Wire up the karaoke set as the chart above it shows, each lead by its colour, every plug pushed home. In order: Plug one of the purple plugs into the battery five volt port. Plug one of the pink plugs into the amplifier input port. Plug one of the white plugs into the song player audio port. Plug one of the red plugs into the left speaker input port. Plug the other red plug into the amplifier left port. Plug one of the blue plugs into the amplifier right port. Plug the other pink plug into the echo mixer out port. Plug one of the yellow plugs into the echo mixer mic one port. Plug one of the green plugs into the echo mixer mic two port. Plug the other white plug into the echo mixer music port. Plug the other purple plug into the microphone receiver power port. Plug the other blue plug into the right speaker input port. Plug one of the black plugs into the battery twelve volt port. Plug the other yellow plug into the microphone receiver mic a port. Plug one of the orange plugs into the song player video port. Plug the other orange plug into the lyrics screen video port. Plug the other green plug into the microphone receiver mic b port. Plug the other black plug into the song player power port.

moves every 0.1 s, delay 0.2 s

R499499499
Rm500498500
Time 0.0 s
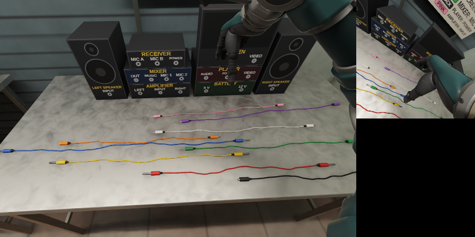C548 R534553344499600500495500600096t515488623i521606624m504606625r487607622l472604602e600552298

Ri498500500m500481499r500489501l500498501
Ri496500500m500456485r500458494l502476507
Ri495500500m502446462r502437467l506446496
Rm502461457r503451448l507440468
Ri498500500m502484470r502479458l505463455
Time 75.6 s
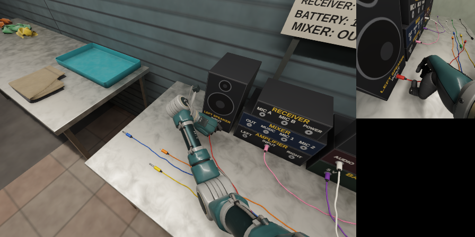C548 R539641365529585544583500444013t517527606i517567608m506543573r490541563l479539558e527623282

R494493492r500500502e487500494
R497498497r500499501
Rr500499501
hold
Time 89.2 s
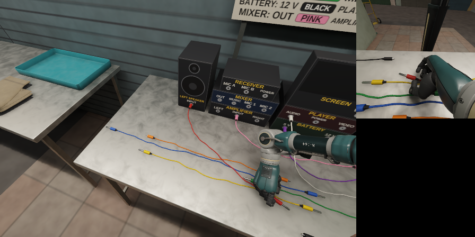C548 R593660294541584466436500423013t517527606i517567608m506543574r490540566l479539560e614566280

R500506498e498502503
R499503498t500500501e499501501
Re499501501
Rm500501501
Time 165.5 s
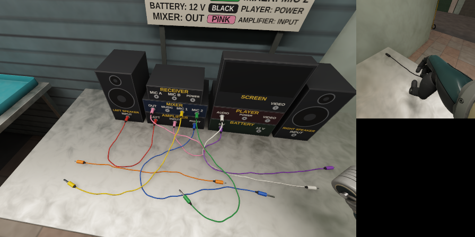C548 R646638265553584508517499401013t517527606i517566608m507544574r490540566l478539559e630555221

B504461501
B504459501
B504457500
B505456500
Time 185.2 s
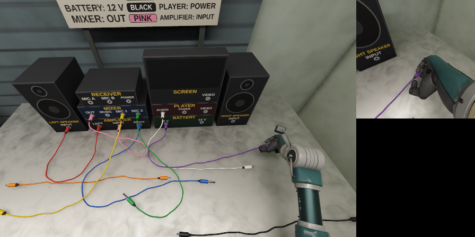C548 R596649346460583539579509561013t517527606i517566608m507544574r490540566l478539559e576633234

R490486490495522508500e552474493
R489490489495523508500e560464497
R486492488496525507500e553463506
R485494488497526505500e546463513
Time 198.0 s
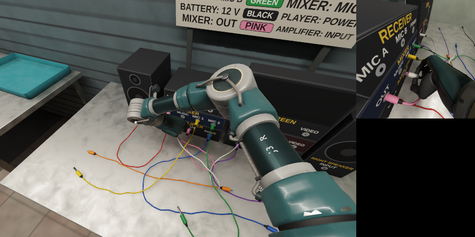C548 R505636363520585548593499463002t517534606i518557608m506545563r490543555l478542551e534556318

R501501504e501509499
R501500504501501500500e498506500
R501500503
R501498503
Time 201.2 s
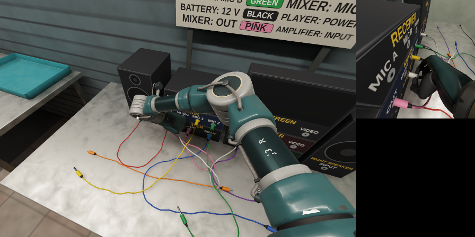C548 R507637367522585548591500459002t517534606i518558608m506545563r490543555l478542551e535560318

R502499504t503514493i503486492
R502500505t503516491i503485490
R502500505t504518490i504483489
R502499506
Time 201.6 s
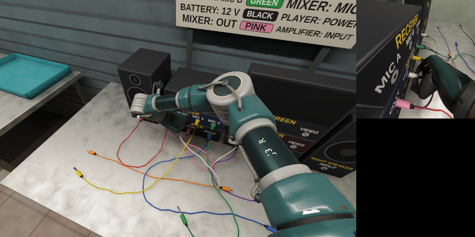C548 R507637368522585548591500459002t517535606i519557607m506545563r490543555l478542551e535560319

R502499507i503484490
R503499508
R504499508
R503499507
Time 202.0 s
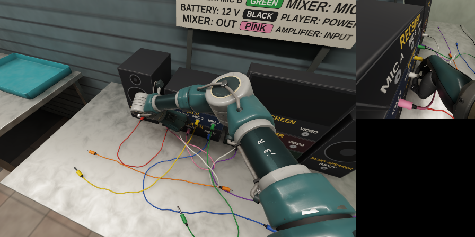C548 R508637370522585548591500459001t517535605i519557607m506545563r490543555l478542551e534561319

R504499508
R504500509
Rt504516491
hold
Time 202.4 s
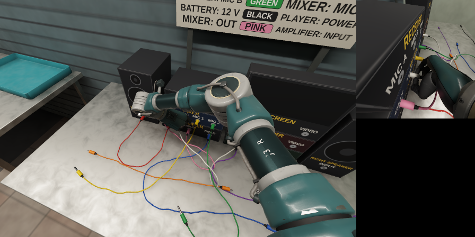C548 R508637371522585548591500459001t515535605i519558607m506545563r490543555l478542551e534561319

hold
R503500505500500500500t504514493i503485491m500500501r500500501l500500501
R502500503t503505499i501494496m500499505r500498504l500500503
R502500502t503496502i499505500m500499509r500498507l501498506
R501499501t503494501i499508501m500501507r500498508l501498506
R500495497t502492501i499509501m500498504
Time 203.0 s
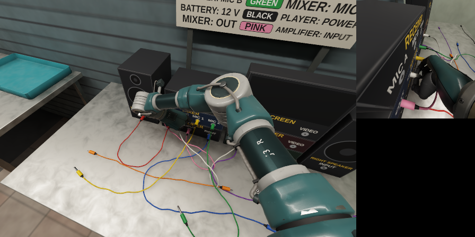C548 R508637371522585548591500459001t515535605i518559607m506544566r490542558l478542553e534561319

R498489490i499505500m500499505r500499503l500499503
R495482482500501500500i500501500m500500504r500500502
R493478475500504501500m500501502r500500501
R496477466499508503500
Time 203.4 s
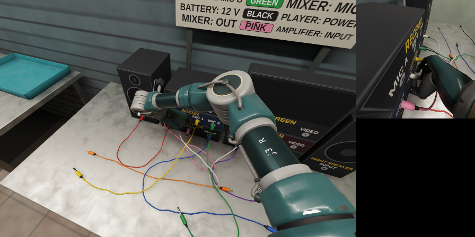C548 R507634368522585548591500459013t518527606i517567607m506543573r490540565l478539559e536557318

R503480458499510506500t500501500
R523490456498510513500e547476499
R542501457497508519500
R553505459497506522500
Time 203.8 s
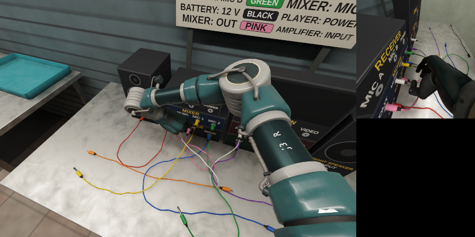C548 R508625353521587545586506449013t518527606i518567608m506543574r490540566l478539559e548549319

R555506460497505522500
R556506461497505522500
R556507462497505522500
R555506461498505520500
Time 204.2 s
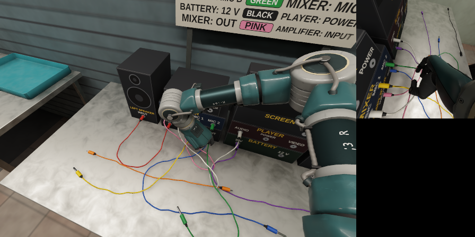C548 R529627336496591541575530441013t518527606i518567608m506543574r490540566l478539559e587547307

R555505460498505516500
R555505461499507511500
R554506463499508507500
R554506466499508503500
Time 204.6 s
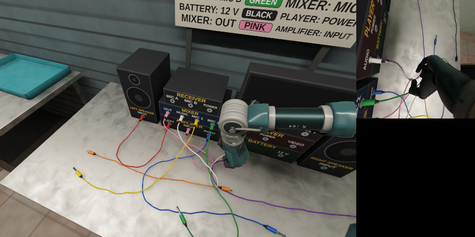C548 R552629320474588540560547435013t518527606i518567608m506543574r490540566l478539559e618551276

R554505470499509501500
R555506470500510500500
R556507469500510499500
R557506469498510496500
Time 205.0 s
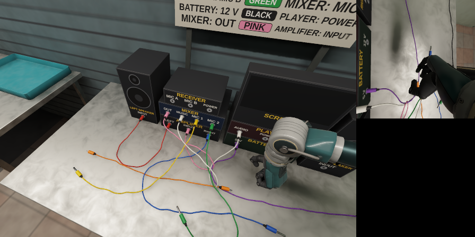C548 R576631306474586543548550428013t518527606i518567608m506543574r490540566l478539559e628556243

R558504471497510493500
R557504476495511489500e496502464
R557506480493512486500e497502483
R557507484492513482500
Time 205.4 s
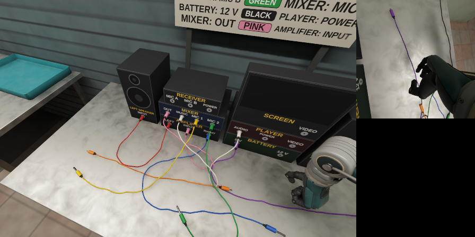C548 R602634294487589544540545420013t518527606i518567608m506543574r490540566l478539559e627558221

R557507484490514479500
R558505484489514478500
R559505483489513478500
R556510485489514479500e502500524
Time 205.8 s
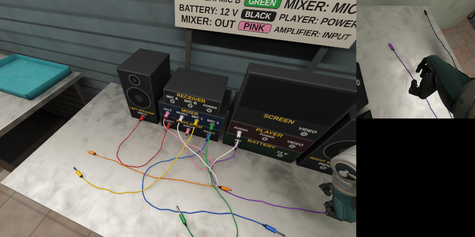C548 R628638285518593531532524409013t518527606i518567608m506543574r490540566l478539559e628557222

R549516490491514481500
R535522498493512486500
R521526502496511491500
R508523504498508495500
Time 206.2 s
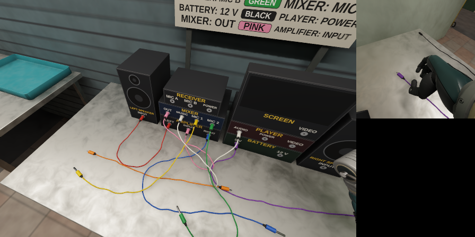C548 R653643279548587511517503401013t518527606i518567608m506543574r490540566l478539559e628557234

R501517503499505498500
R498508502
R499502500
hold
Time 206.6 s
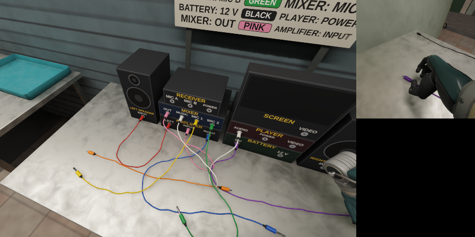C548 R657652279554584503507499400013t518527606i518567608m506543574r490540566l478539559e628558245

hold
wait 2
R498499500
hold
hold
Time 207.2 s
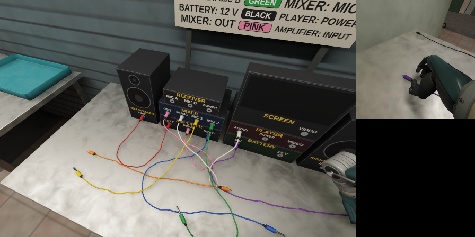C548 R657653280553584503507499400013t518527606i518567608m506543574r490540566l478539559e628558245

hold
R502503499
R505507499
R509512499500501500500
R510517499
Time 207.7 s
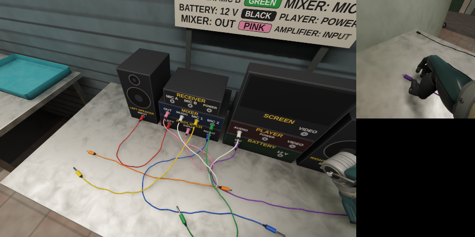C548 R658654280553584503507499400013t518527606i518567608m506543574r490540566l478539559e628559247

R508518499
R505516499
R502510499e498507506
R500505499
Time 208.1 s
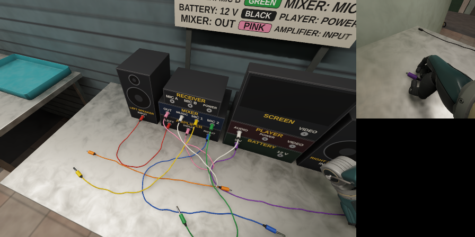C548 R662662280553584502506499400013t518527606i518567608m506543574r490540566l478539559e626561253

hold
hold
R500501499
hold
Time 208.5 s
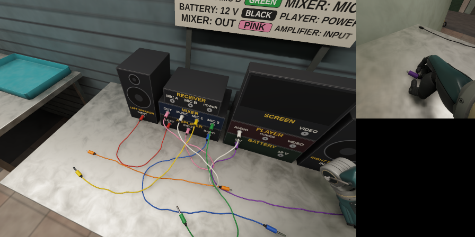C548 R662663280553585502506499400013t518528606i518566607m506544574r490540566l478539559e626561253

Rt499499501
Ri499500501
hold
hold
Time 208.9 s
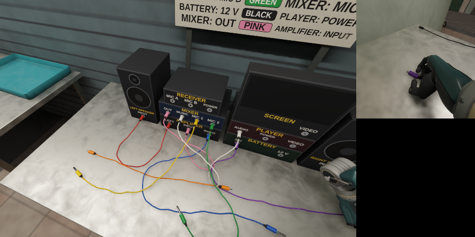C548 R662663280553585502506499400013t518528606i518566607m506544574r490540566l478539559e626562253

hold
Rt499502501i500498501
Rt500505500i501495500
hold
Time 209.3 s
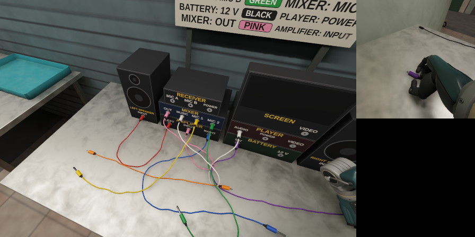C548 R662663280553585502506499400012t518527606i517566608m506544574r490540566l478539559e627562253

Ri501495500
Ri500495500
Rt499502500
Rt499499500i499500500
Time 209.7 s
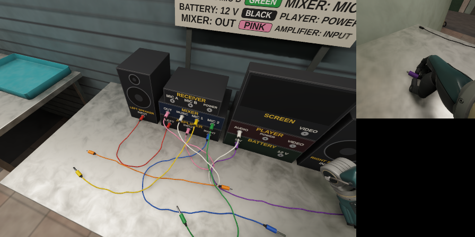C548 R662663280553585502506499400005t518532606i519560608m506544574r490540566l478539559e626562253

Rt500504498i501496498m500500498r500500499l501500499
R499500499t501510495i502491495m500500497r500500497l501500497
R498495499t501514493i503487492m500500497
R498488499501500500500t501514493i502486492m500500497r500500497l501500497
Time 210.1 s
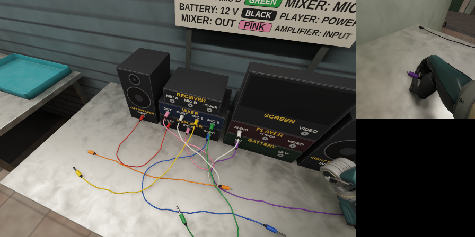C548 R662663280553585502506499400002t518534605i519558607m507544573r490540565l479539558e626562253

R499479499501497500500t501509496i502490495m500500497r500500497l501501497
R499473499500492500500t501505499i501493498m500500497
R499468498500487500500m500500497r500500497l500500498
R499466498500483500500t501506497i501492496m500500497l500500498e504488465
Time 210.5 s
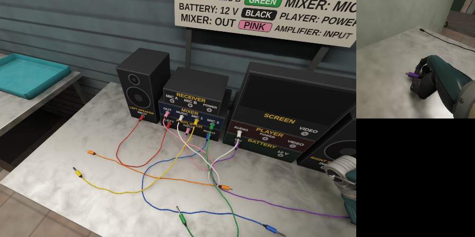C548 R662655280553585506511500401001t517535605i519558608m507544569r490540561l480540554e628559245

R499469497500482500500m500500497r500501497e502489465
R499474496500483499500t501505497i501493496m500500497l500501498e499491467
R500479496500486499500t501507496i501492495e497494473
R500483498500490500500t500506497i501493496m500501498r499501498e497493480
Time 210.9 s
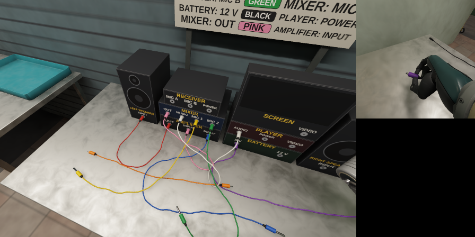C548 R662643280549585519536500407002t518534606i519558608m507544565r490541558l479540552e628555229

R500490499500495500500t500505497l500501499
Rm500501499r500501499
Rr500502499
hold
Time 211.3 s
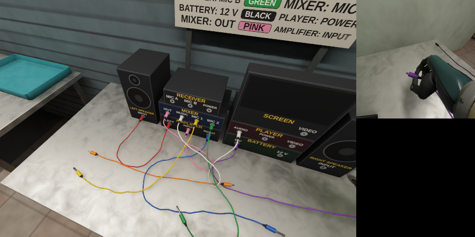C548 R662638279547585523544500410002t517534606i519558608m507545563r490542556l478541551e628553224

hold
hold
hold
hold
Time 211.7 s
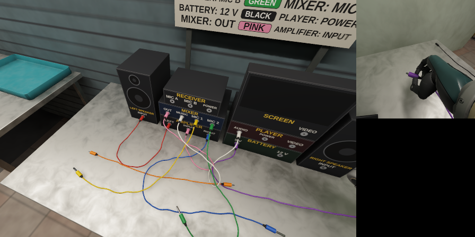C548 R662638279547585523544500410002t517534606i519558608m507545563r490543556l478541551e628553224

hold
B493503492
B480508478
B465514463
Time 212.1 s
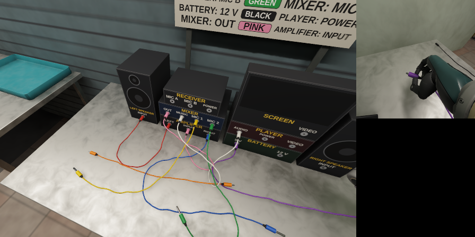C548 R662638279547585523544499410002t517534606i519558608m507545563r490543556l478541551e627553223

B456518453
B453519449
B457517453
R500501504500499500500 B466513464
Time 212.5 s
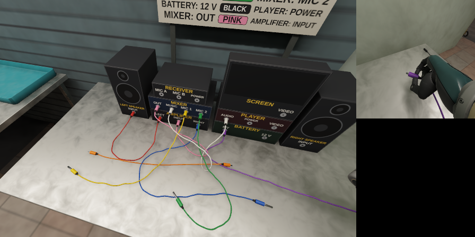C548 R662638279548585523544500410002t518534606i519558608m507545563r490543556l478541551e627553224

B481508480
Rt499506497i502492496
Rt499508496i502491495
Rt499509495i502489494
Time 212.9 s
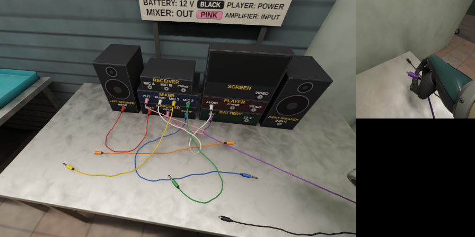C547 R662638281547585524545500411002t518534606i519558608m507545563r490543556l478541551e628553226

Rt500511495i502488493
Rt500512494i502487492
Rt501514492i500486491
Ri498488492
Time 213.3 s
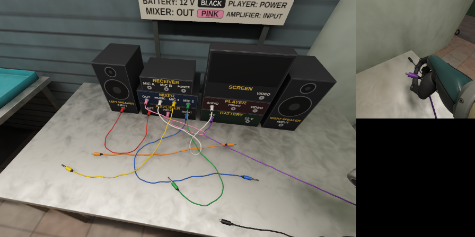C548 R662638279547585524545500411002t516534606i523557608m507545563r490543556l478541551e628553224

Ri503486491
hold
hold
hold
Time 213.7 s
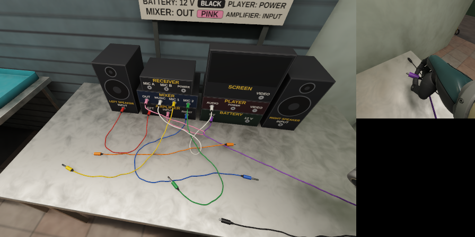C548 R662638279547585524545500411002t516534606i518557608m507545563r490543556l478541551e628553224

hold
hold
hold
R491497505503499502500
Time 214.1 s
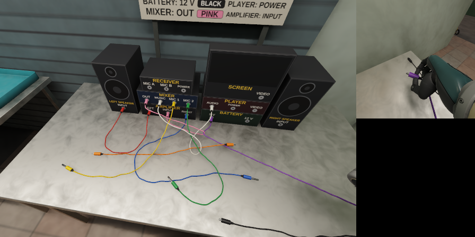C548 R662638279547585523545500411002t516534606i518557608m507545563r490543556l478541551e628553224

R482495510505497504500
R473494516508495505500t502512493i503488492
R465494521510494507500t502510494i502489493
R456492527512493509500t501505497i501494496l500501500
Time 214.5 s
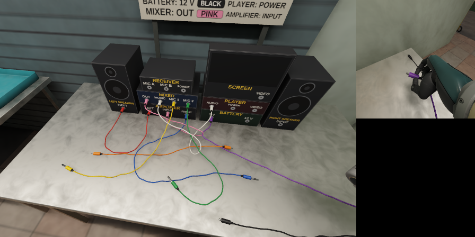C548 R655637284542585531548508413002t516535606i518557607m507545563r490543556l478541551e627552222

R450491531514492510500i501494497
R446490531515492510500t501506497i502493496e501504498
R445490530515491511500t501507496i502491495e500506500
R445490530514491511500t501509495i502490494e501505506
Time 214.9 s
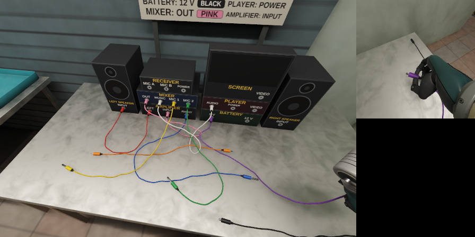C548 R634633297526581552554532422002t516534606i519557608m507545563r490543556l478542550e628553222

R445491530513491510500t502511494i502489493
R446492531510491507500t502509495i502489494
R447493532507491505500t502510494
R446493532504491504500t502506496i496494497
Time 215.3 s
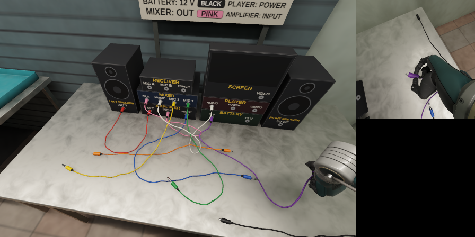C548 R610629311508573568558553438002t515534606i524557608m507545563r490543556l478542550e628555229

R446492531502491502500t502505497i496495497
R447491533501491500500
R447492534500491500500i500493497e488502560
R447492535500491500500e481500561
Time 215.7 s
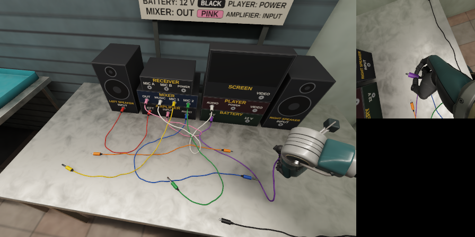C548 R587625325496570571564557448002t516535606i519558608m507545563r490543556l478542550e627557251

R445491534500491499500e475499561
R444489533499491497500e469498561
R444488532497491494500
R444489532496491490500
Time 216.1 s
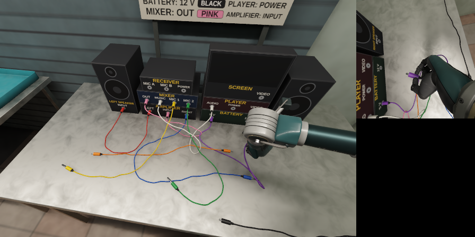C548 R563622340488571569571555456002t516535606i518558608m507545563r490543556l478542550e616557279

R444491533495492487500
R443492533494492485500
R442492532493491483500
R442491529493491483500
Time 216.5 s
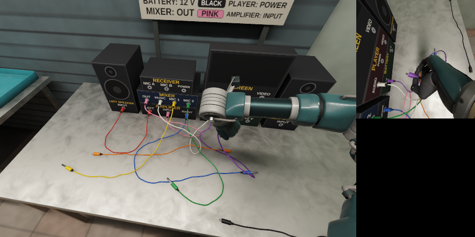C548 R540618355494578562585537462002t516535606i518558608m507545563r490543556l478542550e592555304

R445490528494491483500t501506497i501492496
R450491532495491484500t501505497i501493496e419469520
R456493536495491487500t501506497
R471495538497491491500t501508496i502491495
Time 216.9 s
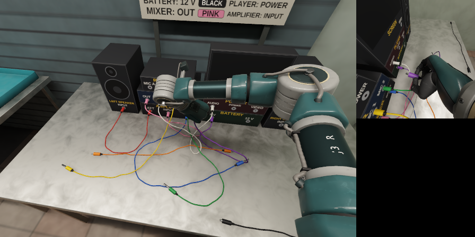C548 R517616368507585553595510472002t516534606i518557608m507545563r490543556l478542550e559549318

R487503534498492495500t501509495i502490494
R498504527500493498500t502511494i503488493
R501504517500495499500t502512493i503487492
R501502508t502514492i500486491
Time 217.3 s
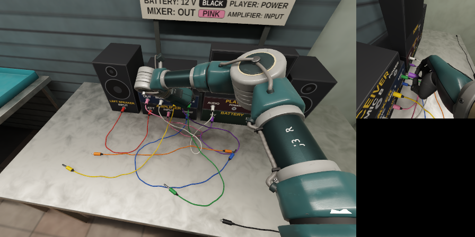C548 R509615383509586551599500483002t516535606i521557608m507545563r490543556l478542550e543548319

Rt502512493i497488493
Rt502507496i501492495
Rt502505497i500494496
hold
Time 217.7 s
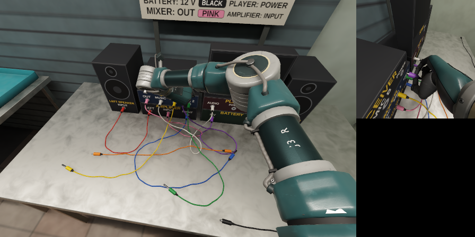C548 R510616385508586551599499485002t516535606i520557608m507545563r490543556l478542550e543549319

hold
hold
R499500498
hold
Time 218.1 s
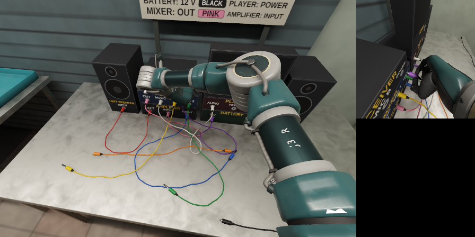C548 R510616385508586551599499485002t517535606i518558608m507545563r490543556l478542550e543549319

hold
hold
R499501500499500500500
R499502501497500501500
R499504503494500501500
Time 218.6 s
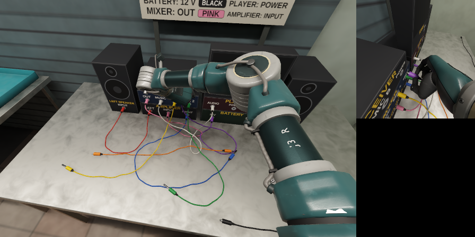C548 R510616385508586551599499485002t517535606i518558608m507545563r490543556l478542550e542549319

R499505504493501501500
R498504503494501501500
R498502501
R500500502499500500500
